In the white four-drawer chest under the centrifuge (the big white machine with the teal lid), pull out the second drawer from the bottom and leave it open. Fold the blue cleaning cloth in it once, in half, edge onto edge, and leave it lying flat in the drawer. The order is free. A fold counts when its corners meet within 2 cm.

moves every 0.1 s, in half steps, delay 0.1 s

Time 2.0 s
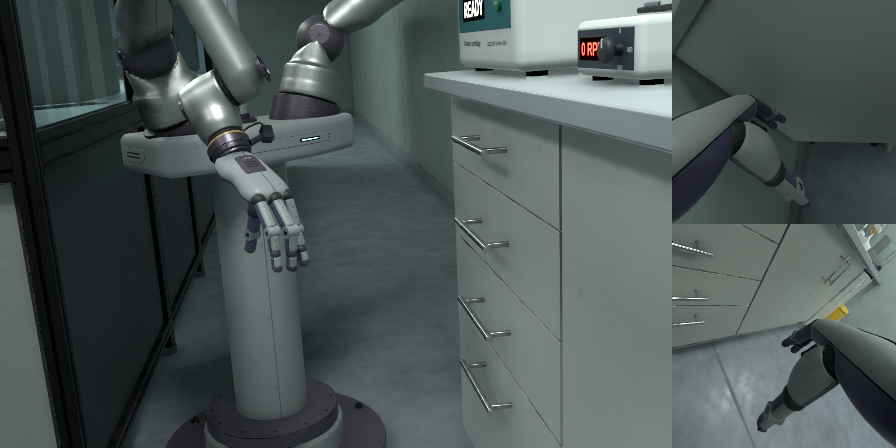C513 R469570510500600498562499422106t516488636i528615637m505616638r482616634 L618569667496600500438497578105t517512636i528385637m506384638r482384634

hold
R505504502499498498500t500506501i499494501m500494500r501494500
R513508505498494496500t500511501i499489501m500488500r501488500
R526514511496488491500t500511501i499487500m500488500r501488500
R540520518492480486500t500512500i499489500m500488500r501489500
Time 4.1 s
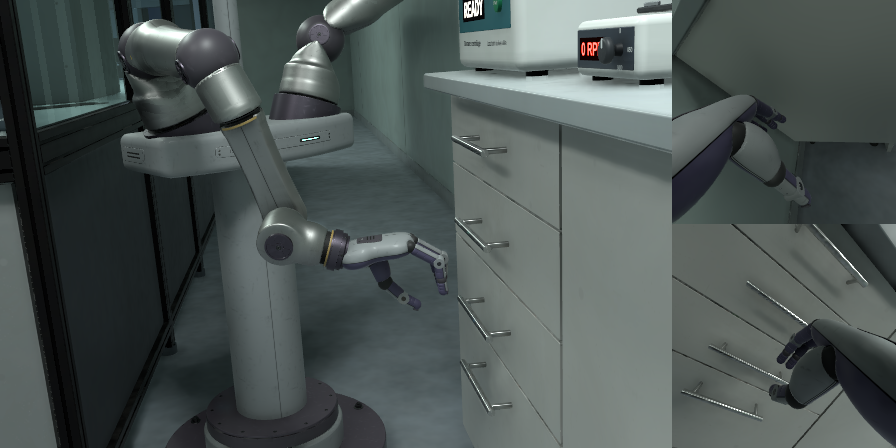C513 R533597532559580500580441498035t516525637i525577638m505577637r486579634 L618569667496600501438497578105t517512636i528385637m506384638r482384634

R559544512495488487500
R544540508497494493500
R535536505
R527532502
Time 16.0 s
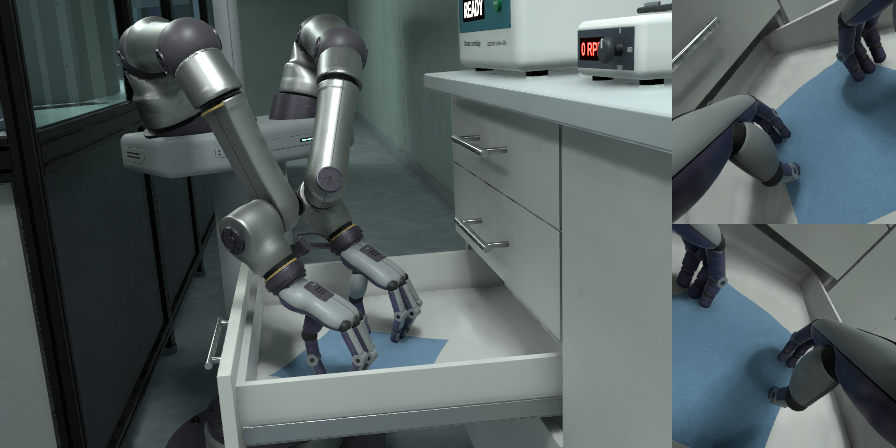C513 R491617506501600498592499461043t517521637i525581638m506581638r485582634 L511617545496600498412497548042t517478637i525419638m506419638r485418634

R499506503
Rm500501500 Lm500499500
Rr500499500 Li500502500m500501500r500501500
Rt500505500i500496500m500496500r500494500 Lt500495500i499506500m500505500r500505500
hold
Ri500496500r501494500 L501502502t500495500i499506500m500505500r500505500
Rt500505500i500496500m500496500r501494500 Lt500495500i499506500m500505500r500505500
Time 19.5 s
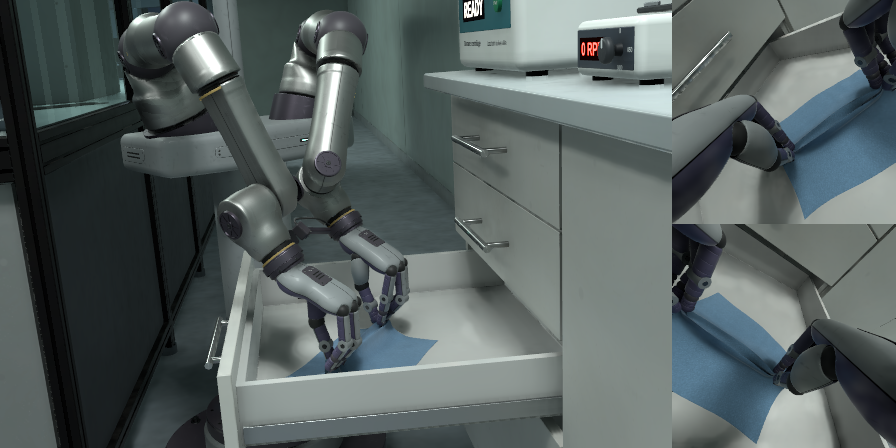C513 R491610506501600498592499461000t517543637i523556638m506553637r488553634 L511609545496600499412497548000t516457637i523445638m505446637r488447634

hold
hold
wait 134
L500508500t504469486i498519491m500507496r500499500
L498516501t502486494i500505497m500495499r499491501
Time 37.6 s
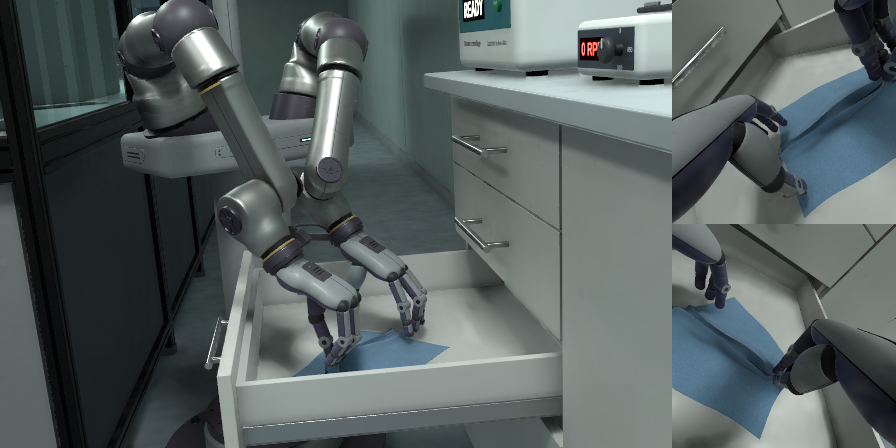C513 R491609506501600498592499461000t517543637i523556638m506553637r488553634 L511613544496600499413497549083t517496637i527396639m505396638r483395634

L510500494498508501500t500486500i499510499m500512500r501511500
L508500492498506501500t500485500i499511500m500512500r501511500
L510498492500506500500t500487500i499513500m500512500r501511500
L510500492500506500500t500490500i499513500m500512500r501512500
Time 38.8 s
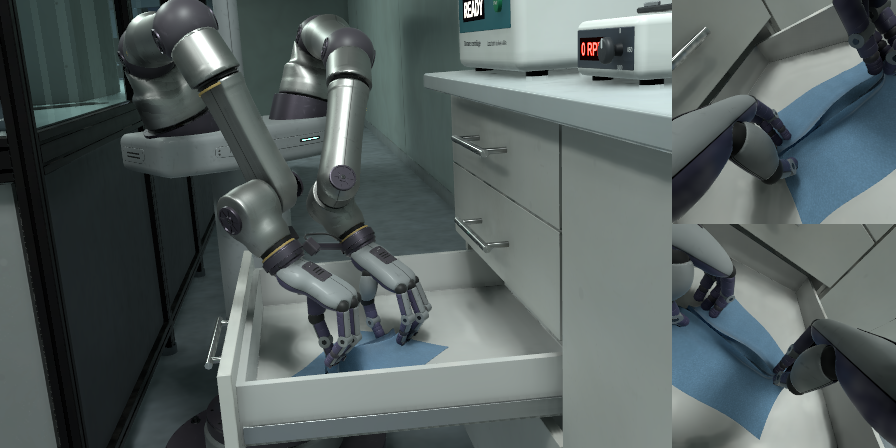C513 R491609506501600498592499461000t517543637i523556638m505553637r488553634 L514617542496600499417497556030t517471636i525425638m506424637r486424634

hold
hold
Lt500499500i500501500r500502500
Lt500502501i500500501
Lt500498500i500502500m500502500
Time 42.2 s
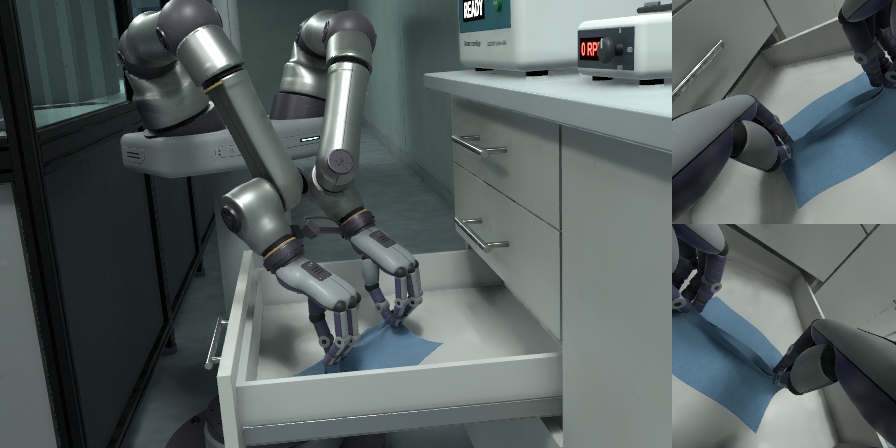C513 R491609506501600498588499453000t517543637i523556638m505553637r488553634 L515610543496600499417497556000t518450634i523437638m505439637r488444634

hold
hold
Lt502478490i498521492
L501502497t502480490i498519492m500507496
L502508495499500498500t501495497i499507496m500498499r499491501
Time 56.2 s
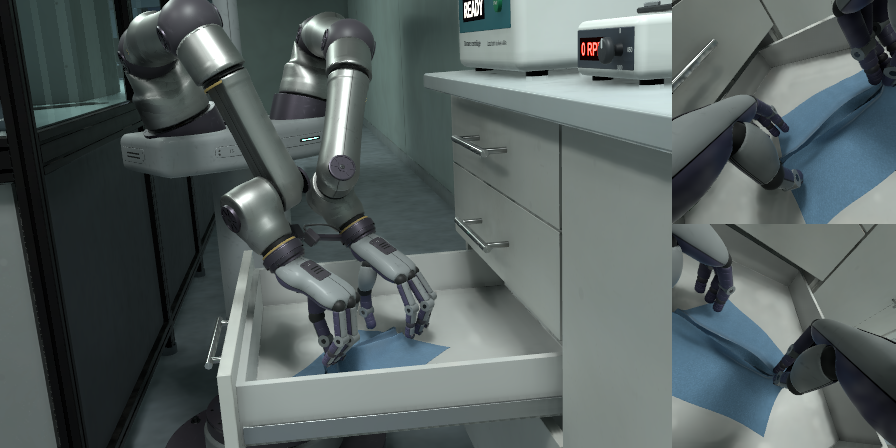C513 R491609506501600498588499452000t517543637i523556638m506553637r488553634 L515613541497600499418498557059t517485637i526411638m506407638r484406634

L503498501t500491500i499512500m500512500r501512500
L502498499t500492500i499506500m500513500r501512500
L502498499501500502500t500498500i499506500m500506500r501506500
Lt500498500m500505500r501506500
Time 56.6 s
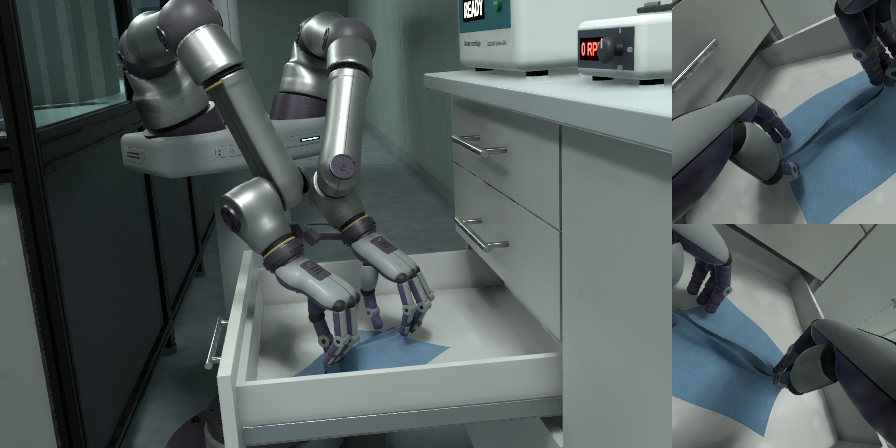C513 R491609506501600498588499452000t517543637i523556638m506553637r488553634 L515613541496600499418497557037t517475637i525421638m506422638r486420634

L504502498t500499499i500504499m500501499
L502506499t500493499i500506499m500503499
L502512499t500500499i500501500m500501500
L500516500t500497500i500502500m500502500
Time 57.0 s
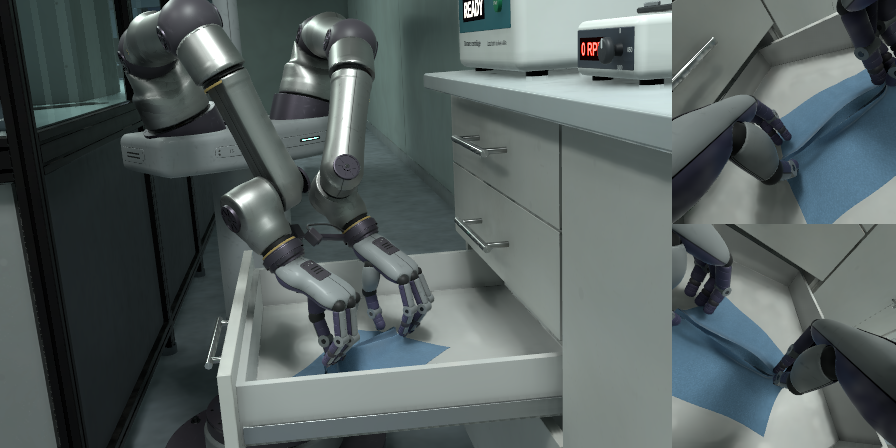C513 R491609506501600498588499452000t517543637i523556638m505553637r488553634 L515614541496600499418497557030t517472636i524427638m505424638r486423634

L500518500t500502500i500497500m500500501
L499516498t500501501i500498500
L500514500m500499500
L500510500
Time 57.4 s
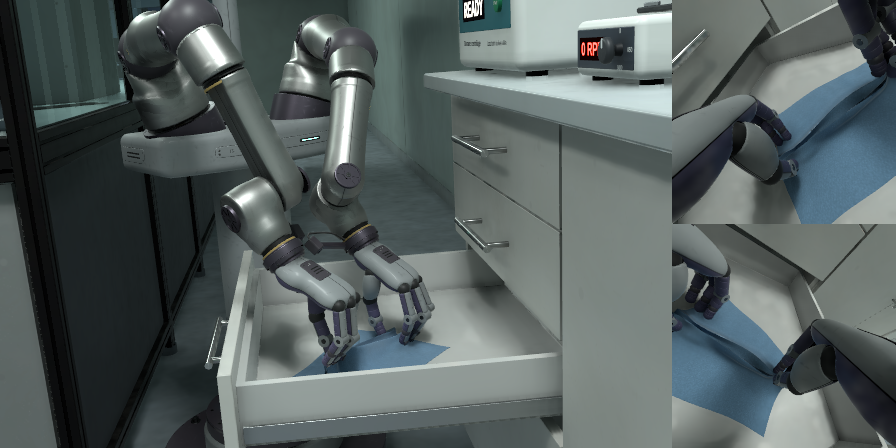C513 R491609506501600498588499452000t517543637i523556638m505553637r488553634 L516617541496600499418497557032t516474637i525424638m506425638r486423634

hold
hold
Lt500497500i500502500m500502500r500504500
Lt500495500i500504500m500504500r501506500
Li500504500r501506500
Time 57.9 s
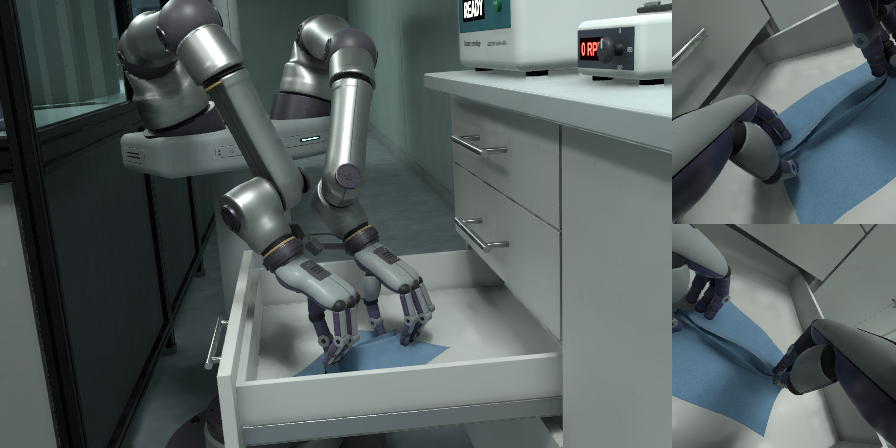C513 R491609506501600498588499452000t517543637i523556638m505553637r488553634 L516617540496600499418497557032t516473637i525425638m505425637r486425634

L499508503t500494500i500504500m500504500r501506500
Lt501494499i500504500m500504500r501506500
Lt501493499i500505500m500504500r501506499
Li500505500m500504500r501506499
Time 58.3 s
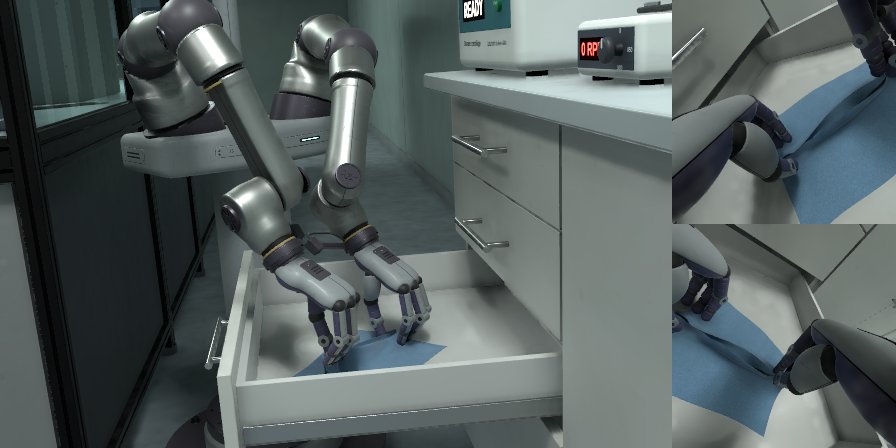C513 R491609506501600498588499452000t517543637i523556638m505553637r488553634 L515617541495600499418496557024t516471637i524430638m505431637r487433634

Lt500495500i500505500m500504501r501506500
Lt500496500i500505500m500504500
Lt500496500i500505500m500504500r500505500
L501508502t500494500i500505500m500504500r500505500
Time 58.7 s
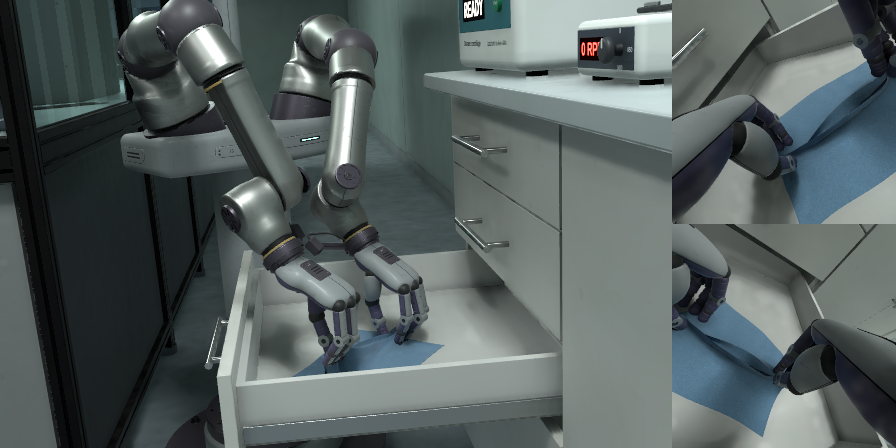C513 R491609506501600498588499452000t517543637i523556638m506553637r488553634 L515617541495600499418497557014t516467637i524436638m505436637r487440634

Lt500494500i500505500m500504501r500506500
L501508502t500493500i500505500m500504501r500505500
Lt500491499i500505500m500505500
Lt500491499i500505500m500505500
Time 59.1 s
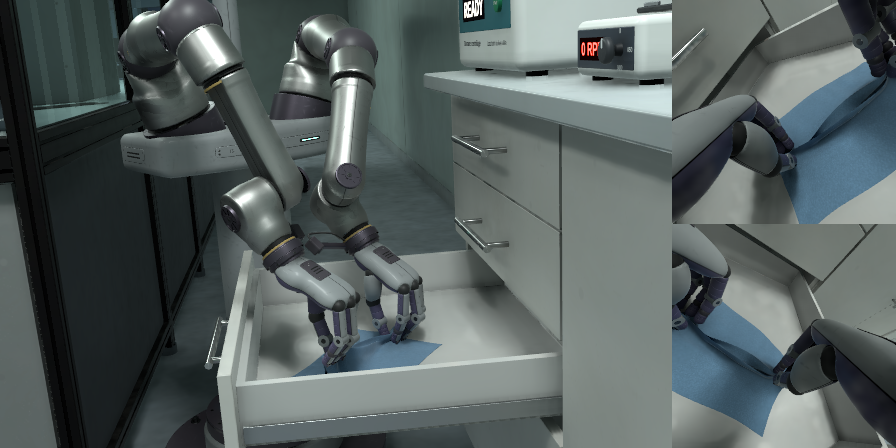C513 R491609506501600498588499452000t517543637i523556638m506553637r488553634 L515617541495600499418497557006t516464638i523442638m505441638r488446634

Lt500491499i500505499m500505500
Lt500492499m500505500
L501508502t500491499
L501506502t501490497i500504499m500502499
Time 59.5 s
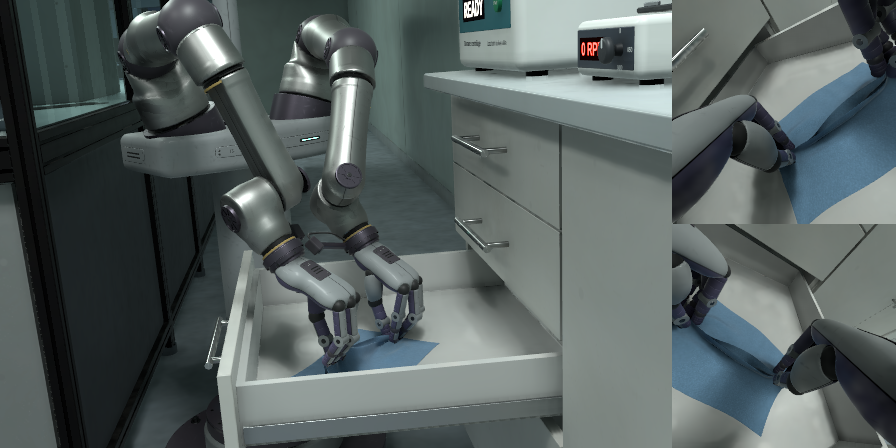C513 R491609506501600498588499452000t517543637i523556638m505553637r488553634 L515617541495600499418497557000t516460638i523445638m506446639r488447634

Lt502478492i499511495m500506496
L499504503t504467486i499518492m500509495
L499498503t504464483i498520490m500511494
L501492502
L501478502t504465484
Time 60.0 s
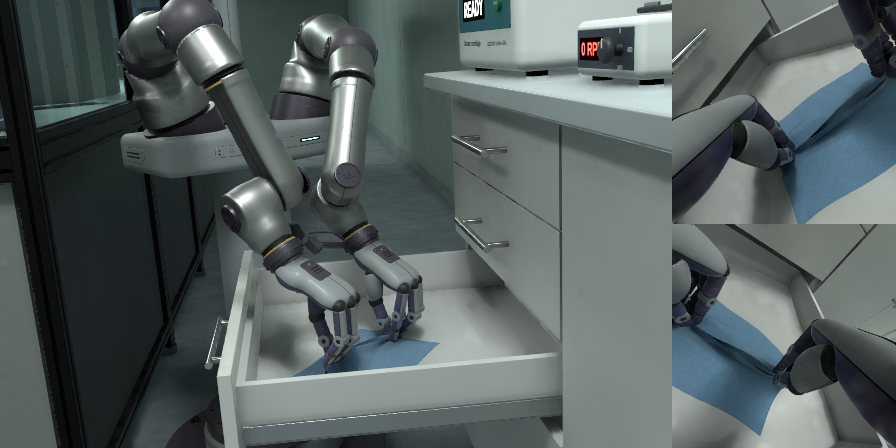C513 R491609506501600498588499452000t517543637i523556638m505553637r488553634 L516616541496600499418497557000t516458637i523445638m506447638r488447634

L501468502
L500466500
L501474502
hold
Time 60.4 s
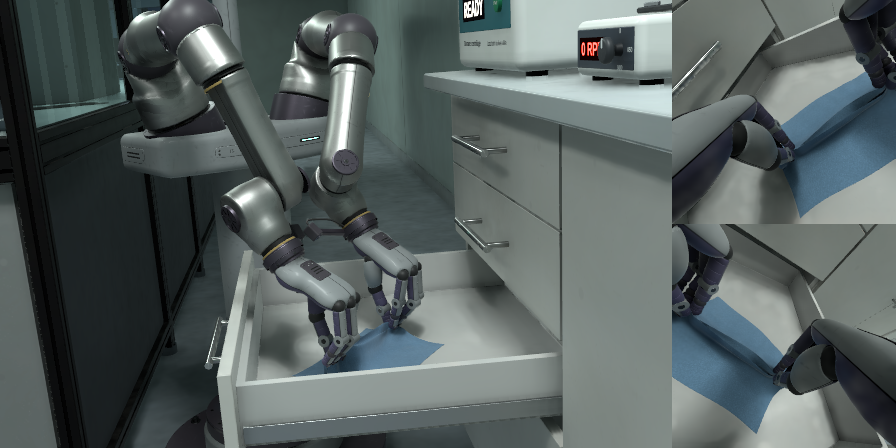C513 R491609506501600498588499452000t517543637i523556638m505553637r488553634 L516610541496600499418497557000t516457638i523445638m505447638r488447634

L500496500
hold
hold
R497496508 L494496507
R490492517 L486490514
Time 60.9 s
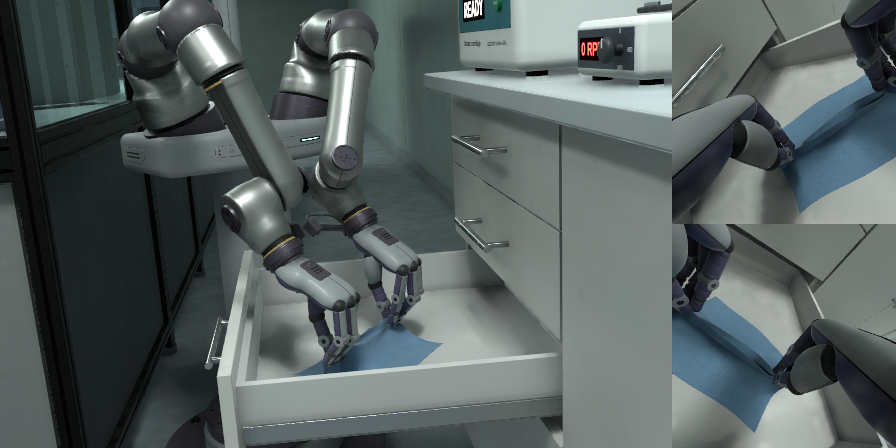C513 R491609506501600498588499452000t517543637i523556638m506553637r488553634 L515609541496600499418497557000t516457638i523445638m505447638r488447634

R479484528500498500500 L475484528500498500500
R468480539 L466480542502496499500
R463476546500496500500 L460476551502496499500
R462474550 L457474552500496500500
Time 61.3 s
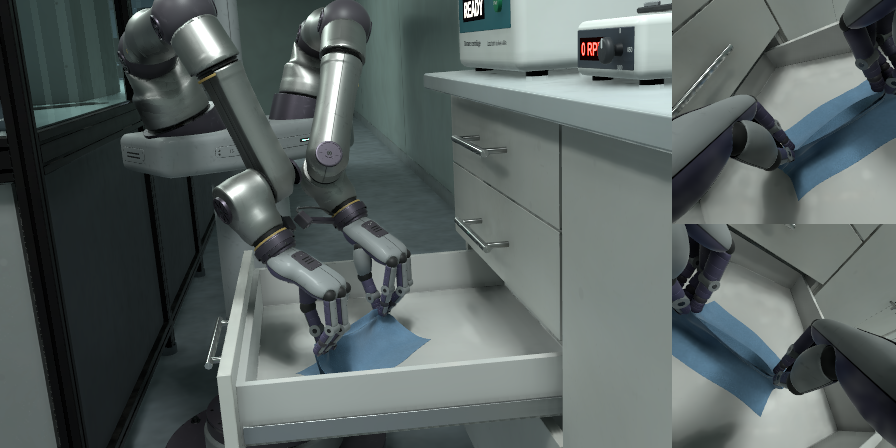C513 R485605513501600498588498453000t517543637i523556638m505553637r488553634 L510605549496600499417497556000t516457638i523445638m505447638r488447634

R462472550501496502500 L455474553500496500500
R462474550501496502500 L454472556502496499500
R460474549500496500500 L456472555502496499500
R458474550502496499500 L455474553502496499500
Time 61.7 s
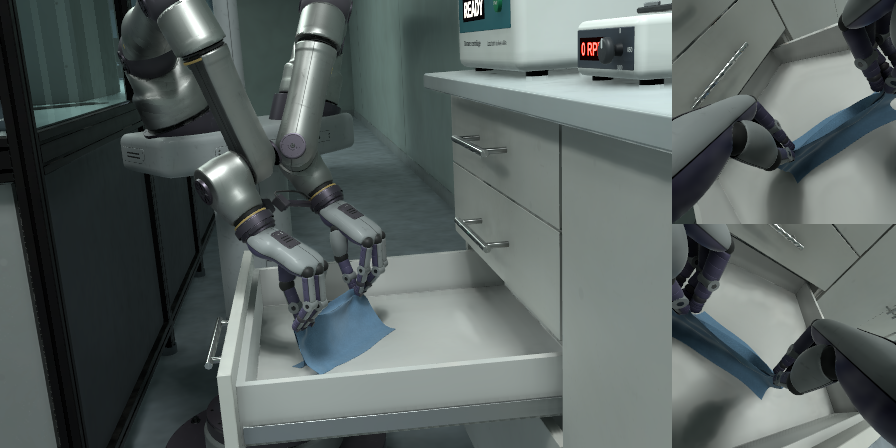C513 R477599524500600498590499456000t517543637i523556638m506553637r488553634 L500599560496600498415498553000t516457638i523445638m505447638r488447634

R458472550502496499500 L455472553500494500500
R461474546501494502500 L457472554
R470480538 L468478543503496501500
R484488528502498499500 L480486530
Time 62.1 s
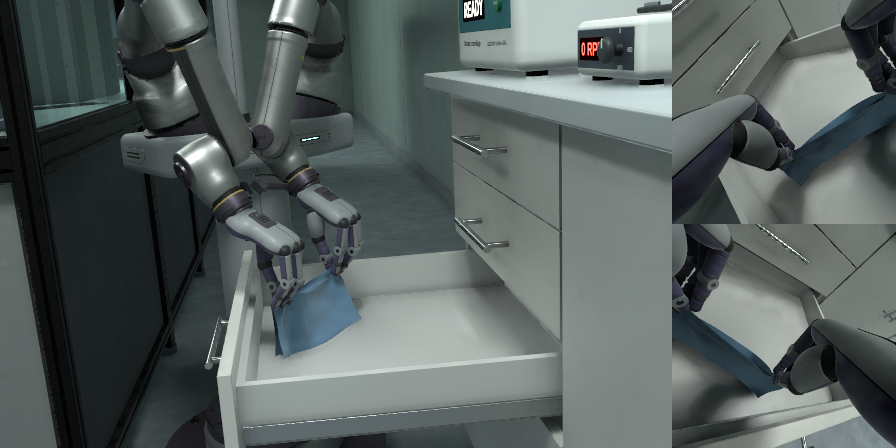C513 R469593534500600498591499459000t517543637i523556638m505553637r488553634 L491593572496600498414498550000t516457638i523445638m505447638r488447634

R503504512502498499500 L499504513
R518518497 L516520498
R531532485 L531534485
R537538480 L535540479
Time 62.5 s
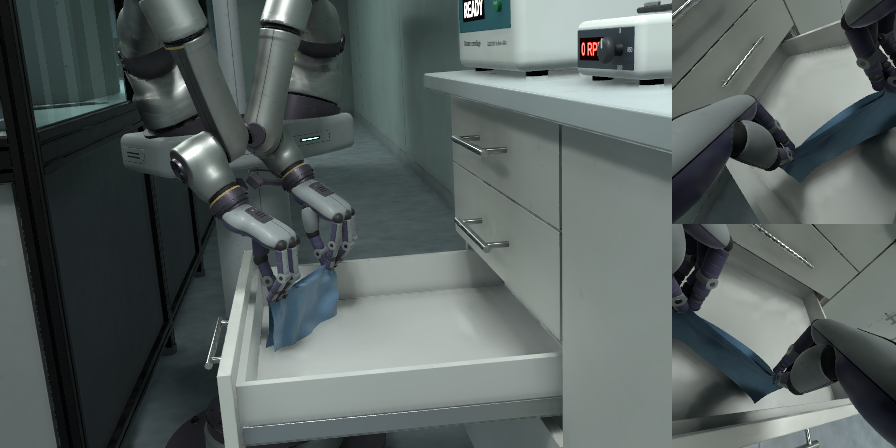C513 R470595536500600498592499460000t517543637i523556638m505553637r488553634 L492595574496600499413497549000t516457638i523445638m506447638r488447634

R545538477 L541538474
R548532474 L545532473
R549532473 L549530471
R549532473 L551532472
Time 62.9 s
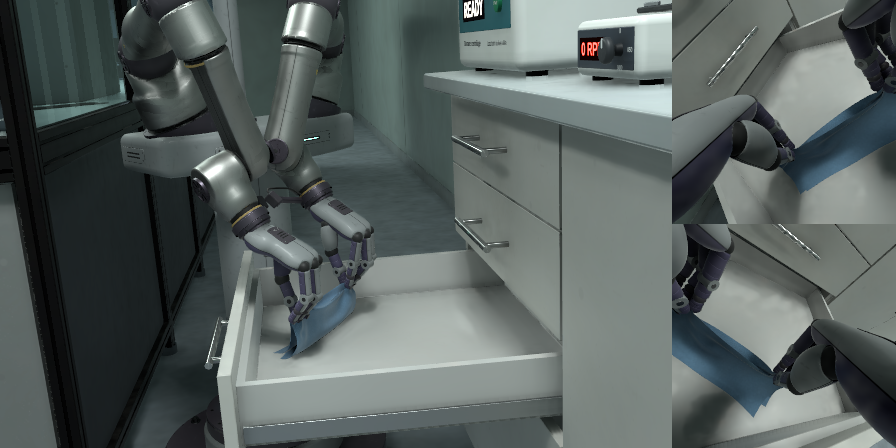C513 R480603531500600499592499460000t517543637i523556638m506553637r488553634 L501603568496600499413497549000t516457638i523445638m505447638r488447634

R549534473 L552534474
R549532471 L550534475
R546528475 L546530475
R542524476 L543526474
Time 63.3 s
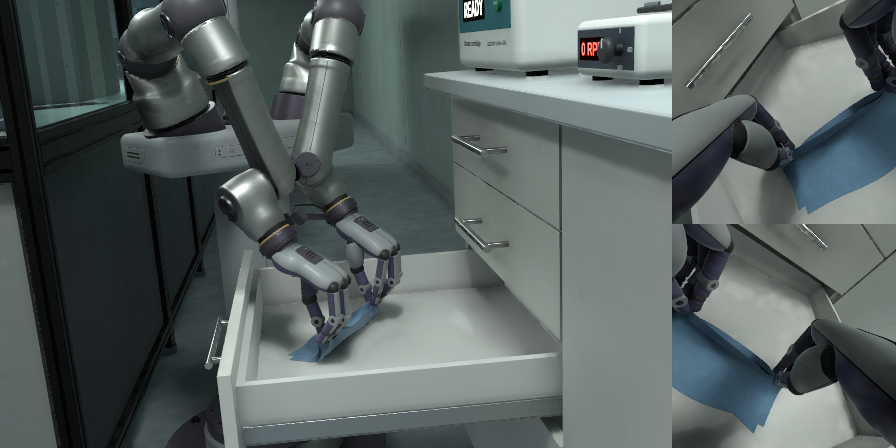C513 R490610525500600499592499460000t517543637i523556638m505553637r488553634 L512610562496600500413496549000t516457638i523445638m506447638r488447634

R535522479 L539522480
R530518483 L532518483
R521512489 L521510487
R512508493 L512506493
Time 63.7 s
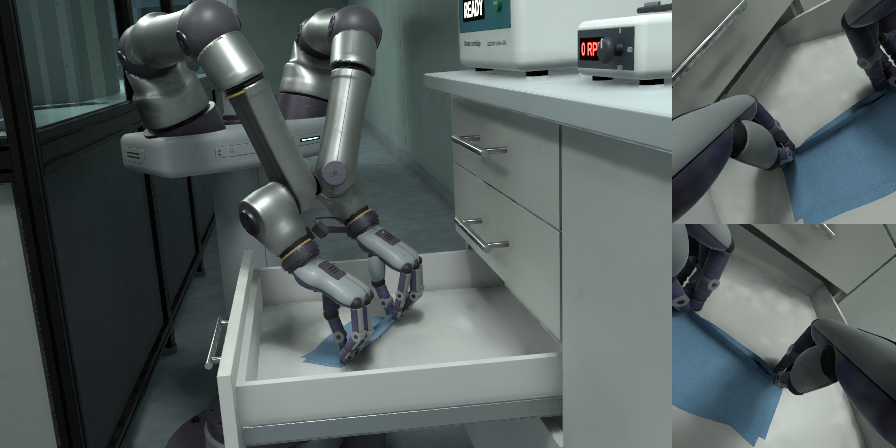C513 R498615521500600499592499460000t517543637i523556638m505553637r488553634 L519615558496600499413497549000t516457638i523445638m505447638r488447634

R506504498 L506502498
L502502499
hold
L500500500
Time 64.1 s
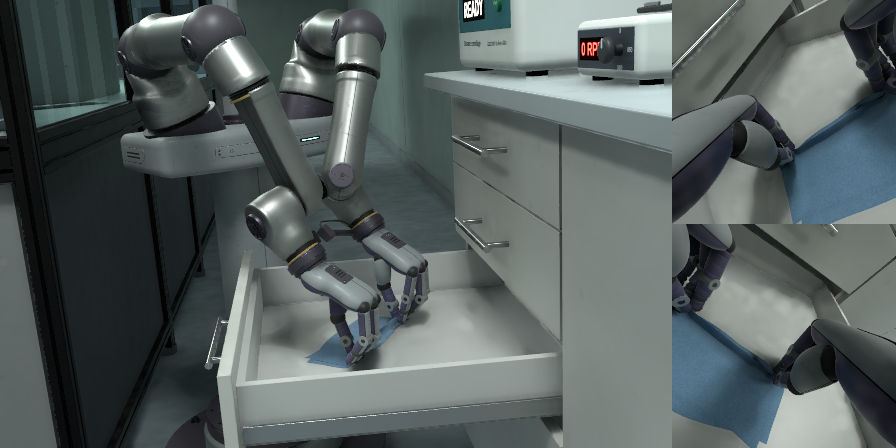C513 R499615520500600499592499460000t517543637i523556638m505553637r488553634 L520615557496600499413497550000t516457638i523445638m505447638r488447634

Rt503533485 Lt504466485i499518492m500509495
R501500497t502522490i499492496m500498497r500505500 L504500498t503477490i499512495m500502497r500495501
R505500496t500501498i501505500m500510501r499513500 L505500496t501497497i501494500m500489501r499490500
R510500494t499486500i502516500m500520501r498518501 L508500494t500512499i501485500m500485500r498477502
R514500492t499483501i502516500m500519501r499512500 L510500494t500517500i502484500m500482500r498482501
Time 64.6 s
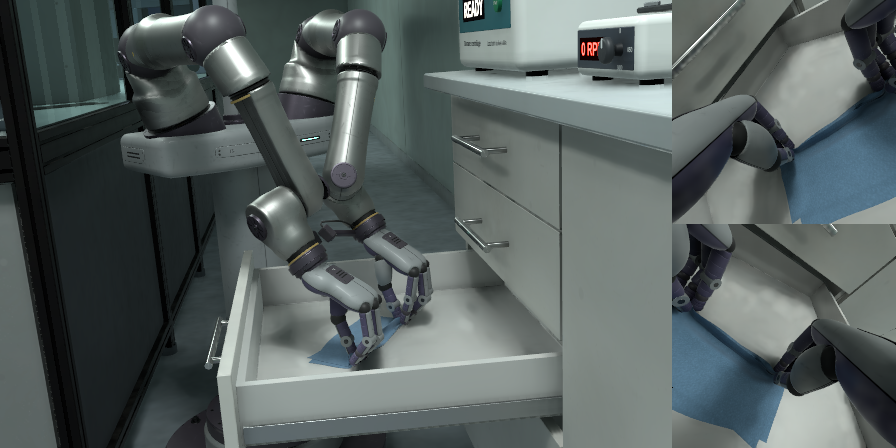C513 R500615520500600499592499460002t517543636i523561638m505562638r487564634 L522615557496600499413497549001t517457636i523439638m506438638r487437635

R514502492t500485501i501514499m500513500r499508499 L512502493i502484500r499490499
R516502491t500495500i501505500r499506499 L516502491t500507501i501494500m500493500r500498498
R521500489i500501500m500501500 L523500488m500498500
R530500483 L529500486t500499500
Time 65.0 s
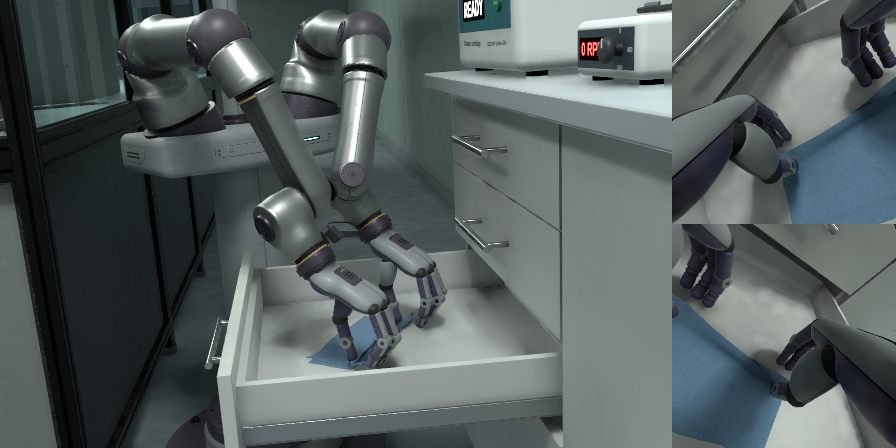C513 R504616517500600499592499460029t516529637i524574638m506574638r486574634 L525616555496600499413497550029t517472637i525426638m505426638r486426634

R533502484 L534502482
R531498485 L532500483
R523484488 L524486486
R510470494 L510470494
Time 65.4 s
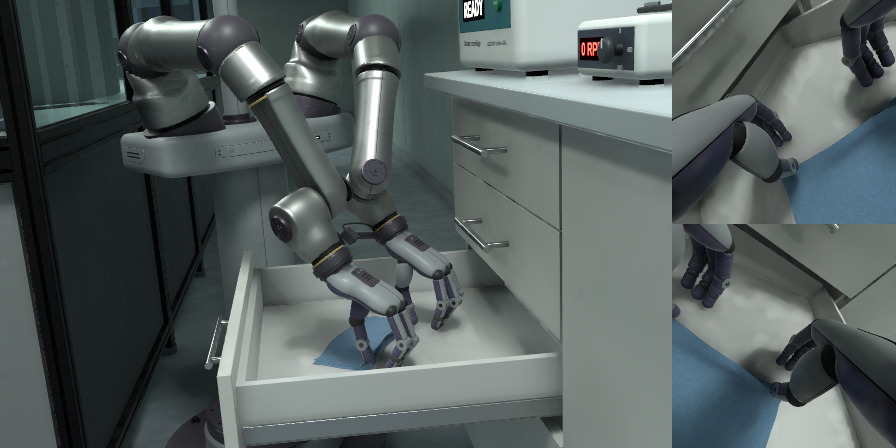C513 R510614514500600499592499460028t516529637i524574638m505574638r486575634 L532615551496600499413497549028t516471637i524426638m505426638r486426634

R486458502 L489458509
R461450512 L469450524
R444446521 L452446535
R433444526 L443442541
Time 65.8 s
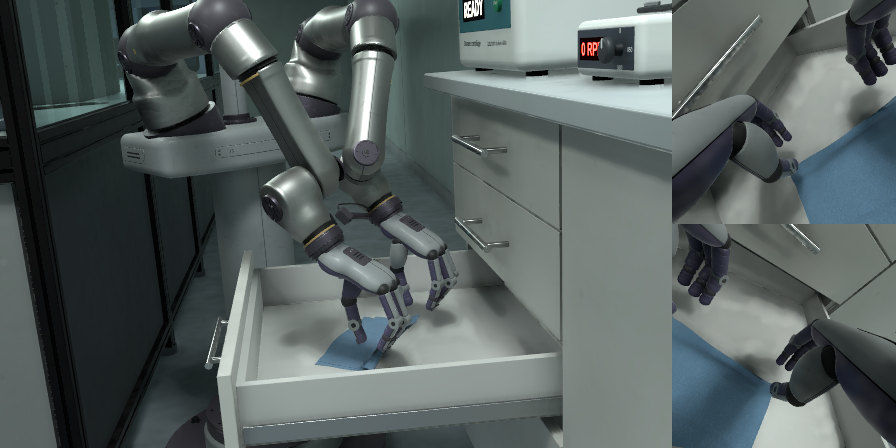C513 R505606516501600498592499460028t516529637i524574638m506574638r486575634 L527606554496600499413497550028t516471637i524426638m505426638r486426634

R427442523 L439440540
R430440518 L440438538
R428436515 L439436536
R428434515 L439438536
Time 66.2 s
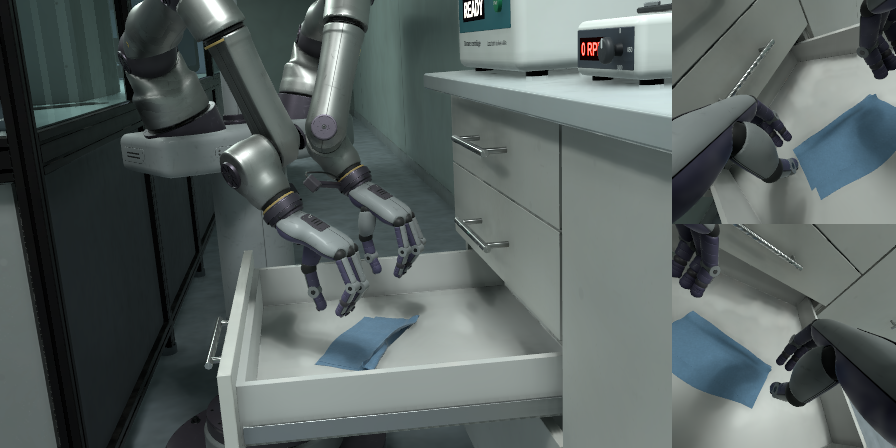C513 R487591521501600498592498460028t516529637i524574638m506574638r486575634 L513591564496600498413497550028t516471637i524426638m505426638r486426634

R444448512 L451450529
R463464509 L466466518
R480482504 L482482509
hold
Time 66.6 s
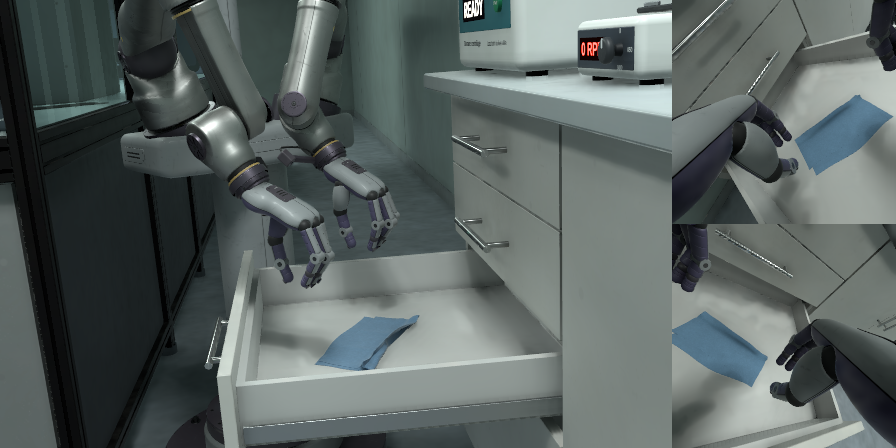C513 R479582523501600498592498460028t516529637i524574638m505574638r486575634 L505583568496600499413497550028t516471637i524426638m505426638r486426634

hold
hold
L501512502
L500526506502498499500
L503546512505498496500
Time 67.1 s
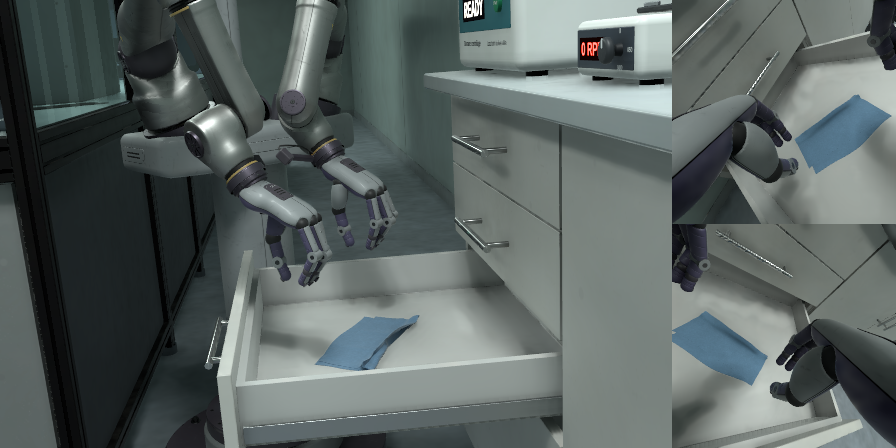C513 R478582523501600499592499460028t516529637i524574638m506574638r486575634 L505584569496600499413497549028t516471637i524426638m505426638r486426634

L504562516507498495500
L508572518507496495500
L507574517507496495500
L505572517506498498500
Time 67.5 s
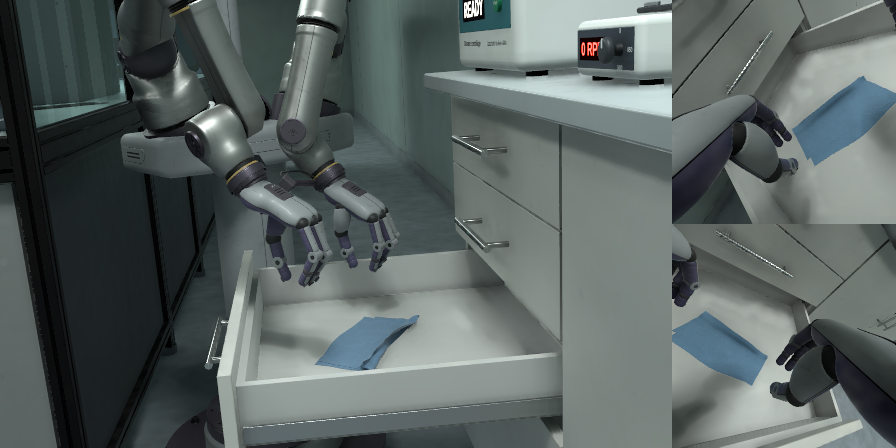C513 R478582523500600498592499460028t516529637i524574638m505574638r486575634 L507598573499600504412497547028t516471637i524426638m506426638r486426634

L504564516506498498500
L505552511
L502542506
L501530502
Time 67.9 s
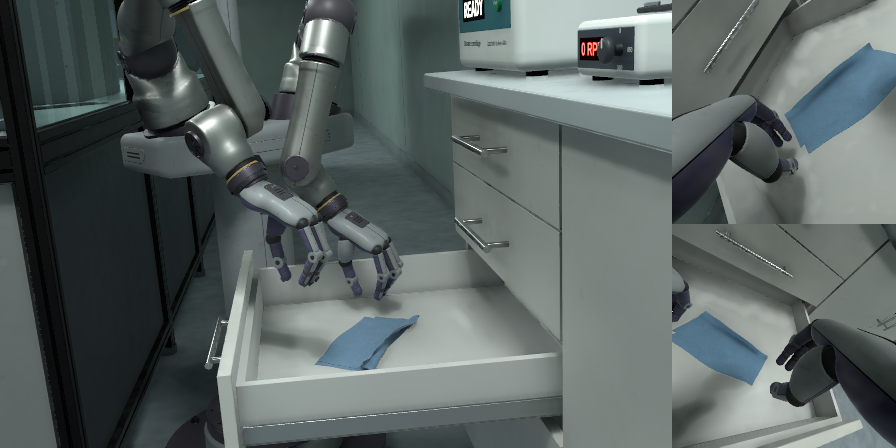C513 R478582523500600498592499460028t516529637i524574638m505574638r486575634 L508611576501600508411497546028t516471637i524426638m506426638r486426634

L500518500
L499510498
hold
L500500500
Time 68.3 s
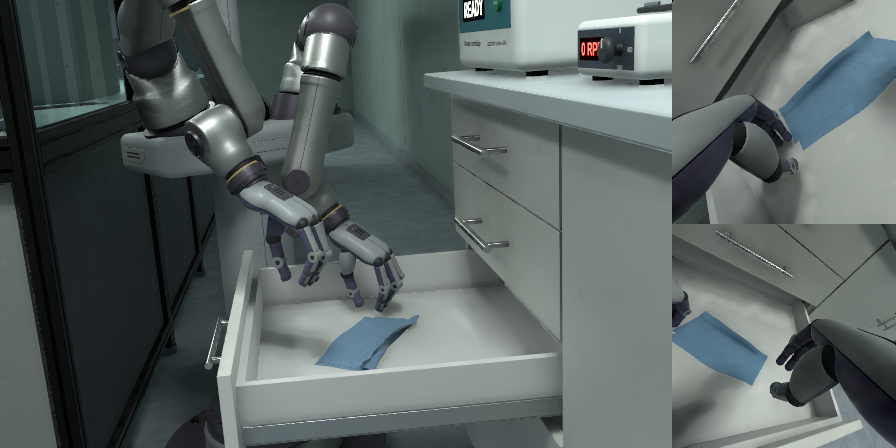C513 R478582523500600499592499460028t516529637i524574638m505574638r486575634 L508615575501600507411497546028t516471637i524426638m505426638r486426634

hold
hold
L501506497
L501512497
L499512498
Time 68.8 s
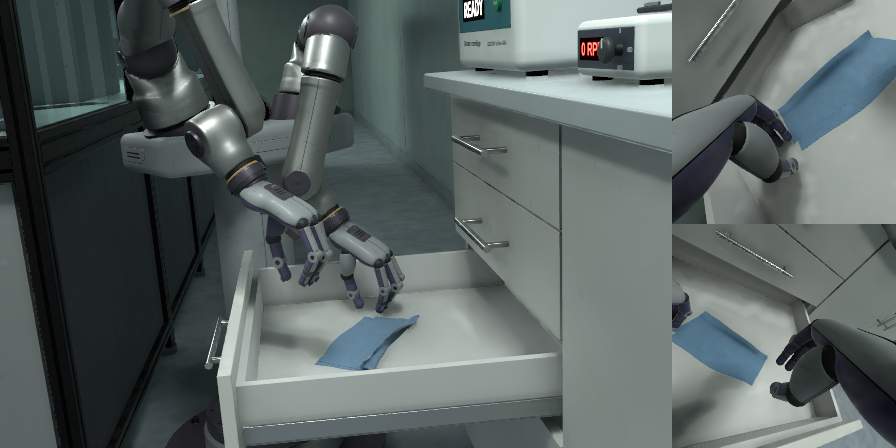C513 R478582523500600499592499460028t516529637i524574638m506574638r486575634 L508616575501600507411497546028t516471637i524426638m505426638r486426634

L499508498
L500506500
L499502503
L494502502
